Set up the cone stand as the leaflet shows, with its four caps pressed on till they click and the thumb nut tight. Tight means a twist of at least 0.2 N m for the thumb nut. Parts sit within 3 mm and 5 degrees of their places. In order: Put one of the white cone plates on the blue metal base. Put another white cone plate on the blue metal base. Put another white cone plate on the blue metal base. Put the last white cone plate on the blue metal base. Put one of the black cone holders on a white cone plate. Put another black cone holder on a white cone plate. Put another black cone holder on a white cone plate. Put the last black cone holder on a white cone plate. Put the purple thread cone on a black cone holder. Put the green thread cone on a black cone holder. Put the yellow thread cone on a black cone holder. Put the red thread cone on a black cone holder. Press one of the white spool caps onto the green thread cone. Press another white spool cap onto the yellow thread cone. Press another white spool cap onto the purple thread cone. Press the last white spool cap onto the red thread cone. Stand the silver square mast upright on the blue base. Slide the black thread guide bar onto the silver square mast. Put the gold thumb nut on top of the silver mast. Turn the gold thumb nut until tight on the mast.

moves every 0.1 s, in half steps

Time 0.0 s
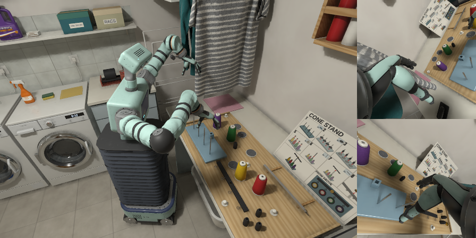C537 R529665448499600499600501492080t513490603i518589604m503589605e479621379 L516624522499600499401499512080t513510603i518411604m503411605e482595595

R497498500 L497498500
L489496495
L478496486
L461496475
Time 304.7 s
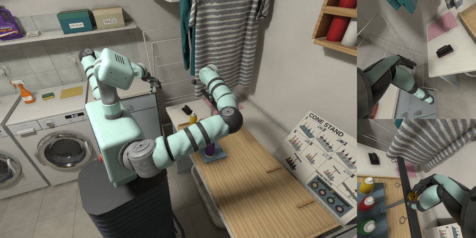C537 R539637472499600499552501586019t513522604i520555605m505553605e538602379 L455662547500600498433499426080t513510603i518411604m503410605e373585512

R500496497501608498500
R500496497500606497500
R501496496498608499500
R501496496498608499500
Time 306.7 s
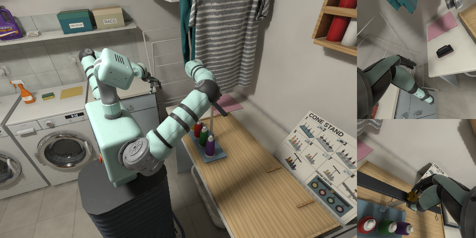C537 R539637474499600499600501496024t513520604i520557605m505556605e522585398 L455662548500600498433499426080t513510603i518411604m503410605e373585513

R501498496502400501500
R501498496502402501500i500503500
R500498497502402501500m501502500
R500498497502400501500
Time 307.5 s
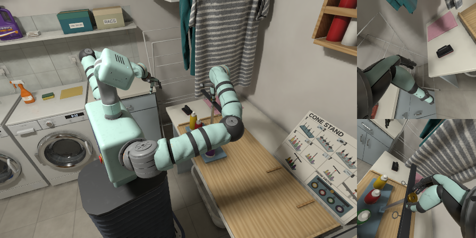C537 R540637471501600499498501600033t513516604i520562605m506562605e540611378 L455662547500600498433499426080t513510603i518411604m503410605e373585512

R498500499500402500500
R500500497502400501500
R500498497502402501500
R497498498500420500500
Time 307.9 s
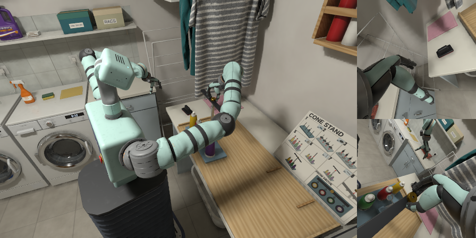C537 R541637471500600501431499572033t513516604i520562605m506562605e536616391 L455662548500600498433498426080t513510603i518411604m503410605e373585512

R497498498498442499500
R498498496498468499500
hold
hold
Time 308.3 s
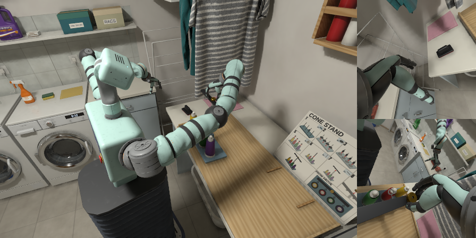C537 R542637471500600501418500557033t513516604i520562605m506562605e531614400 L455662548500600498433499426080t513510603i518411604m503410605e373585512

hold
hold
hold
Rt500505500i500495500m500495500
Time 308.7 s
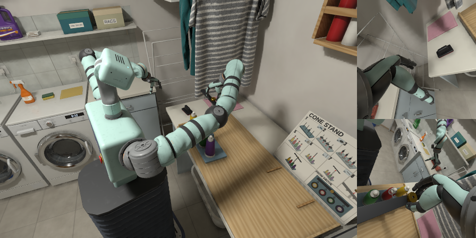C537 R542637471500600500418500557033t513516604i520562605m506562605e531613400 L455662548500600498433498426080t513510603i518411604m503410605e373585512

hold
Rt500505500i500495500m500495500
Rt500504500i500495500m500495500
Rt500504500i500495500m500495500
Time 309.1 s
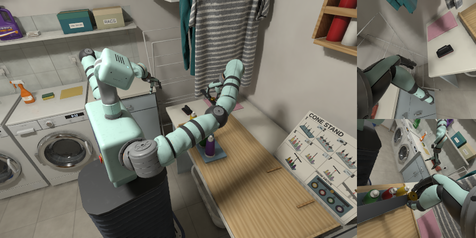C537 R542637471500600500418500557022t513521605i520556606m506556605e531613400 L455662548500600498433499426080t513510603i518411604m503410605e373585512

Rt500499500i500499500m500495500
R498496496501508498500t500501500i500498500m500499500
R498496496500522500500t500507499i499496499m500498499
R498496496500542500500t501514497i499494498m500496498e524522463
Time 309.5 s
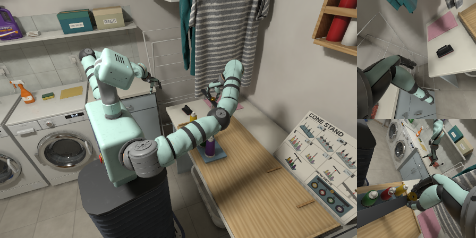C537 R541637471501600500426501567020t512521605i520554606m506554606e533614397 L455662548500600498433498426080t513510603i518411604m503410605e373585512

R498496496500564500500i499494498
R499496494502584501500t502513496m499495497
R499496494502598501500t503514496i499493498m499494497
R496496495502604501500
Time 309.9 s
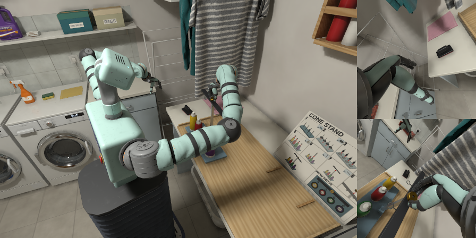C537 R540637471501600499483501599019t512523604i521554605m505554605e540616383 L455662547500600498433498426080t513510603i518411604m503410605e373585512

R497496498502606501500
R497496498500606500500
R498496499500606500500
R500496497501606498500
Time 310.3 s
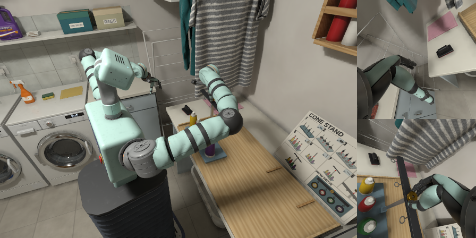C537 R539637472499600499560501580018t512523604i521554605m505553604e539604380 L455662548500600498433499426080t513510603i518411604m503410605e373585512

R500496497501608498500
R500496497500608500500
R501494496498608499500
R501494496497608498500
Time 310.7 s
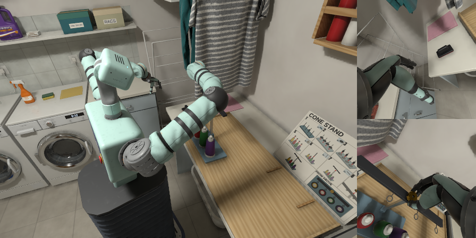C537 R539637473498600500599502510018t512523604i521554605m505553604e528589392 L455662548500600498433499426080t513510603i518411604m503410605e373585512

R501496498498608499500
R500494497498596499500
R498494496498576499500t504513496i498492498m500496499
R498494496500550497500
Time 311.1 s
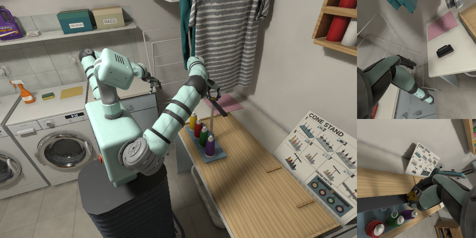C537 R540637474499600500585501448018t512523604i521555606m505553605e512585409 L455662548500600498433498426080t513510603i518411604m503410605e373585513

R498494496500522497500
Rt503511497i498492498m500496499
R498496496500500500500
hold
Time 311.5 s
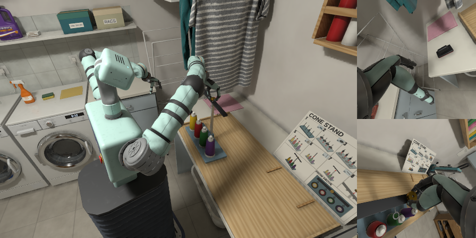C537 R540637474499600500582501443019t513523604i520555606m505553605e510586412 L455662547500600498433498426080t513510603i518411604m503410605e373585512

Rt502510498
R500496497500498500500t501505499i500496499m500498499
R500496497500494500500t500500499i500501500m500501500
R500498497500480500500t500499500
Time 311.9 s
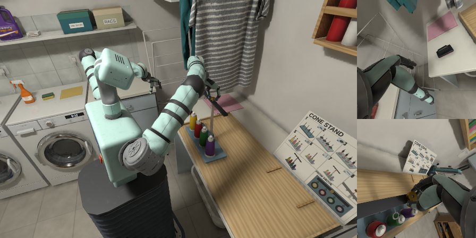C537 R540637475499600500584500445020t513522604i520556606m505554605e510586411 L455662548500600498433498426080t513510603i518411604m503410605e373585512

R499498494500460500500t500499500i500502500m500502500
R499498494500436500500t500498500i500502500m500502500
R501498496502416501500t500497500i500503500m500504500
R500496497502404501500t500495500i500506499m500507500e578532425
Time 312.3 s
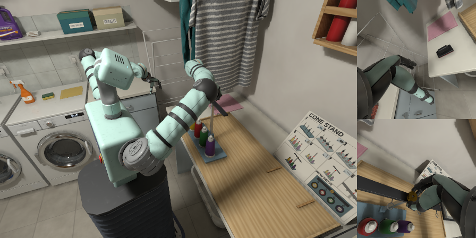C537 R539637474500600499600500498026t513519604i520559606m505557605e520585400 L455662548500600498433499426080t513510603i518411604m503410605e373585512

R500496497502400501500t500497500i500504499
R501498496502402501500
R498498496500402500500
R498498496500400500500
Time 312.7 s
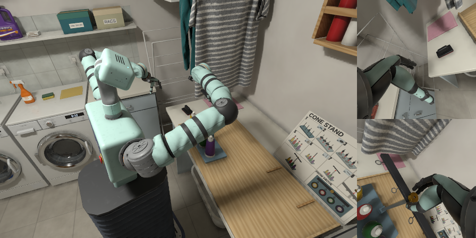C537 R538637472500600499580500561033t513517604i520562605m505562605e535597384 L455662547500600498433498426080t513510603i518411604m503410605e373585512

R501498496500400503500
R501500496500400503500
R502500497502402501500
R501500498502402501500
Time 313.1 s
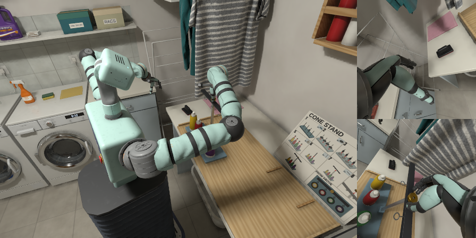C537 R540637471501600499506501600033t513517604i520562605m505562605e541611378 L455662547500600498433499426080t513510603i518411604m503410605e373585512

R498500499499400502500
R498498499499400502500
R498498499502400501500
R497498498502412501500
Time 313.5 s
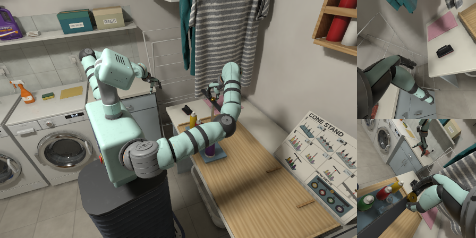C537 R541637471500600501436500577033t513517604i520562605m505562605e537617390 L455662548500600498433498426080t513510603i518411604m503410605e373585512

R498496496501432498500
R498498496500458497500
R498498496498482499500
hold
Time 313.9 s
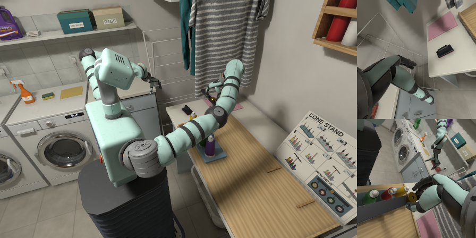C537 R542637471500600501417500556033t513517604i520562605m505562605e531614400 L455662548500600498433499426080t513510603i518411604m503410605e373584512

hold
Rt500501500
Rt500505500i500496500m500495500
hold
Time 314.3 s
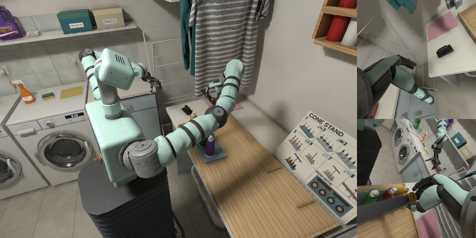C537 R542637471500600501418500557028t513519604i520561605m505560605e531614400 L455662548500600498433498426080t513510603i518411604m503410605e373585512

Ri500496500m500495500
Rt500503500i500496500m500495500
Rt500503500i500496500m500495500
Rt500501500i500496500m500495500
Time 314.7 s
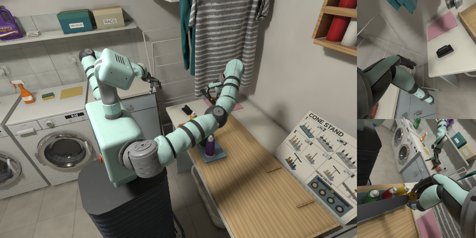C537 R542637471500600501418500557021t513521604i520556605m505555606e531614400 L455662548500600498433499426080t513510603i518411604m503410605e373585512

R499496494500510500500t500499500i499500500m500499500
R499498494500524500500t500506499i499499500m500498499
R499498494500546500500t501512497i499497499m500496498
R499496494500568500500t501515496i500495498m500495497e533520440
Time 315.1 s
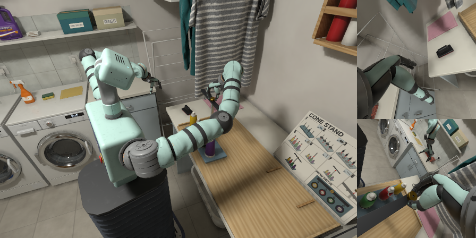C537 R541637471501600500436501577019t512523604i520556605m505554605e535616394 L455662548500600498433498426080t513510603i518411604m503410605e373585512

R499496494500584500500
R498496496502598501500t502513497i499493499m500493498
R497496498503604500500
R497496498503606500500t503512497
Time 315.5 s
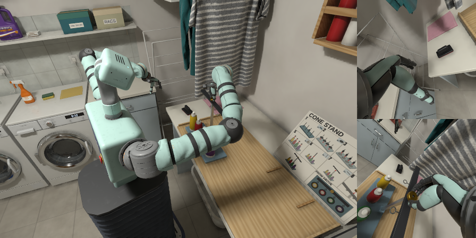C537 R540637471501600499505501600019t512523604i520555605m505554605e540614380 L455662547500600498433499426080t513510603i518411604m503410605e373584512

R497496498502608501500i499494498e495450489
R500496497500608500500
R500496497500606500500
R498496499500606500500
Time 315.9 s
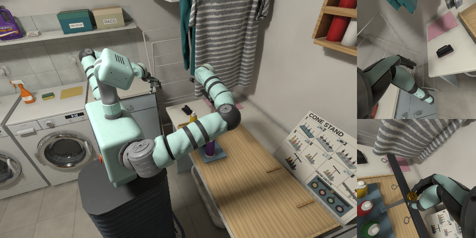C537 R539637472499600499569501572019t512523604i520555605m505553605e537601382 L455662548500600498433498426080t513510603i518411604m503410605e373585512

R500496497500608500500
R500496497498608499500
R500496497497608498500
R500496497498608499500
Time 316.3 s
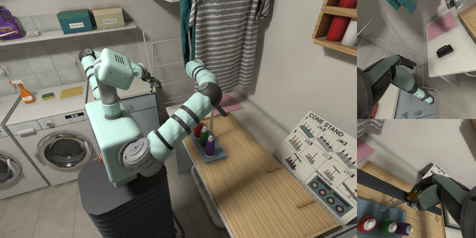C537 R539637473498600500600502498018t512523604i520555605m505553605e524588398 L455662548500600498433499426080t513510603i518411604m503410605e373585513

R500496497500594497500
R498496496500574497500
R498496496498546499500
R498496496498518499500
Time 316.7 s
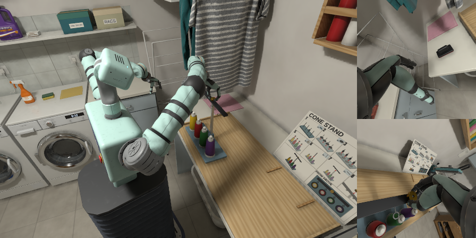C537 R540637474499600500583501444019t512523604i520555605m505553605e511587411 L455662548500600498433498426080t513510603i518411604m503410605e373585513

R498496496t503511497i499495499m500495498
Rt503509498i499496499m500496498
hold
R500496497500498500500t501504499i500498499m500498499
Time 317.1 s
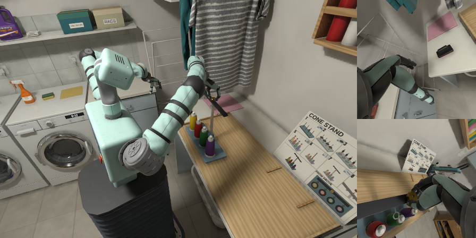C537 R540637474499600500583500444019t514523604i520556605m505554605e510587412 L455662547500600498433499426080t513510603i518411604m503410605e373585512

R500498497500494500500t499500500i500499500m500500501
R498498496500480500500t499499500i500501500m500501500
R498498496502460501500t499499500i500502500m500502500
R501498496502438501500t500498500i500502500m500502500
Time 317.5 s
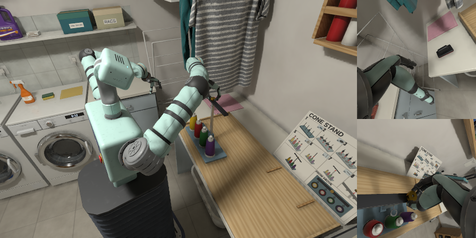C537 R539637474499600500593501464023t513521605i521558605m505555605e514586407 L455662548500600498433498426080t513510603i518411604m503410605e373585512

R501498496500416500500t500497500i500503500m500504500
R501498496500404500500t500495500i500504500m500507500
R498496496502400501500e575550426
R498496496502400501500
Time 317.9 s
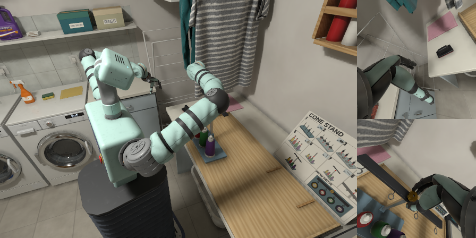C537 R538637473500600499593501536032t513517605i521562605m505562605e529591392 L455662547500600498433498426080t513510603i518411604m503410605e373585512

R501498496502402501500t500499500m500501500
R500498497502400501500
R500498497502400501500
R501498496502400501500
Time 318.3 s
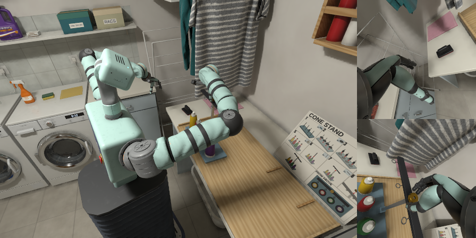C537 R539637471501600499542500591033t513516605i521562605m505562606e539605380 L455662548500600498433499426080t513510603i518411604m503410605e373585512

R501500496499400502500
R501500498499402502500
R498498499500402503500
R498498499502400501500
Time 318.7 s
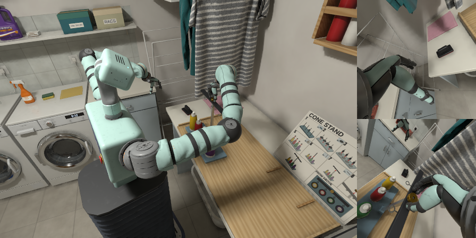C537 R540637471501600499468501595033t513516605i521562605m505562606e540616382 L455662548500600498433499426080t513510603i518411604m503410605e373585512

R498500499502400501500
R498500496500412500500
R496498495501432498500
R495496497501458498500
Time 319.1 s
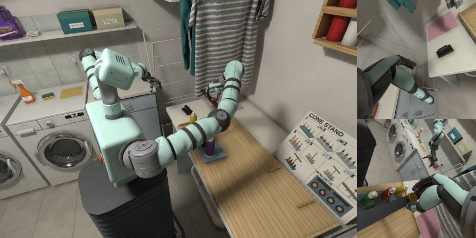C537 R541637471500600502420499560033t513516605i521562605m505562606e533616397 L455662548500600498433498426080t513510603i518411604m503410605e373585512

R498498496498482499500
hold
hold
hold
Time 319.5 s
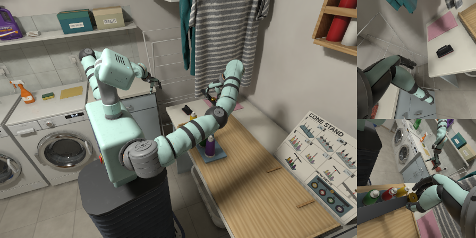C537 R541637471500600501417500556033t513516605i521562605m505562606e531615400 L455662547500600498433499426080t513510603i518411604m503410605e373585512

hold
Rt500504500i499497500m500496500
Rt500506500i499495500m500495500
Rm500494500
Rt500505500i500496500m500494500
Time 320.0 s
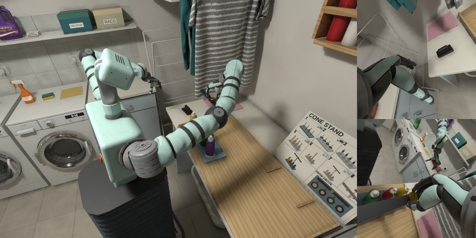C537 R541637471500600500418500557024t513521605i520558605m505558606e531614400 L455662548500600498433498426080t513510603i518411604m503410605e373585512

Rt500504500i500496500m500494500
Rt500499500i500496500m500499500
R498496496500504500500i500498500m500500499
R498496496500518500500t500507498m500496498
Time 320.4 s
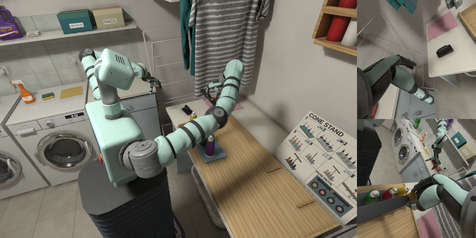C537 R541637471500600500418500558022t513520605i520555605m505555606e532615399 L455662548500600498433499426080t513510603i518411604m503410605e373585512

R500498497501534498500t501513497i500498499m500494498
R501498496500556500500
R499496494500576500500i499496499m500494498
R499496494500592500500t502512497m500493498
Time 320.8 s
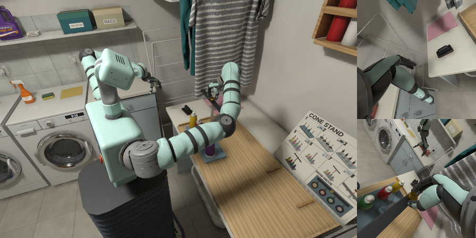C537 R541637471501600499448501586019t512523604i520555605m505555605e538617388 L455662548500600498433498426080t513510603i518411604m503410605e373584512

R498496496502602501500t502513496i499495498m500492497
R498496496502606501500t502514496
R498496496502606501500
R497496498503606500500i499495499
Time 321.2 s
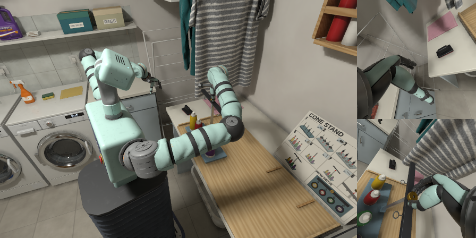C537 R539637471500600499526501597019t512523604i520555605m506554605e540609378 L455662547500600498433499426080t513510603i518411604m503410605e373585512

R498496499500606500500
R500496497500608500500
R500496497500608500500
R500496497498608499500
